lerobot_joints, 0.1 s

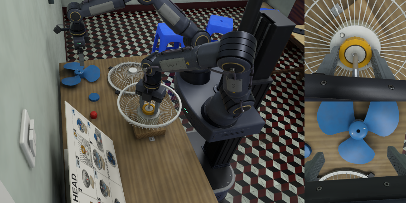R joints 0 49 -9 55 -14 75 -3, 618 -290 932, 0 0 -100, 1 -100 0, 110. L joints 0 28 29 115 -38 57 -77, 375 94 915, -1 0 -100, -76 65 1, 54. Torso joints 480. Base. Camera 623 794 1678, -25 -67 -70, -96 27 9
{"right_j1.pos": 0.1, "right_j2.pos": 48.9, "right_j3.pos": -8.8, "right_j4.pos": 55.1, "right_j5.pos": -13.9, "right_j6.pos": 74.7, "right_j7.pos": -2.9, "right_grip.pos": 100, "left_j1.pos": -0.4, "left_j2.pos": 27.9, "left_j3.pos": 28.7, "left_j4.pos": 115.1, "left_j5.pos": -37.6, "left_j6.pos": 56.8, "left_j7.pos": -77.1, "left_grip.pos": 49, "t1.pos": 479.5, "forward.pos": 0.0, "left.pos": 0.0, "turn_left.pos": 0.0}

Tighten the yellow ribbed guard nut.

{"right_j1.pos": 0.1, "right_j2.pos": 48.9, "right_j3.pos": -8.8, "right_j4.pos": 55.1, "right_j5.pos": -13.9, "right_j6.pos": 74.6, "right_j7.pos": -2.9, "right_grip.pos": 100, "left_j1.pos": 2.2, "left_j2.pos": 28.6, "left_j3.pos": 32.2, "left_j4.pos": 115.2, "left_j5.pos": -39.3, "left_j6.pos": 57.9, "left_j7.pos": -93.1, "left_grip.pos": 46, "t1.pos": 479.6, "forward.pos": 0.0, "left.pos": -0.1, "turn_left.pos": 0.0}
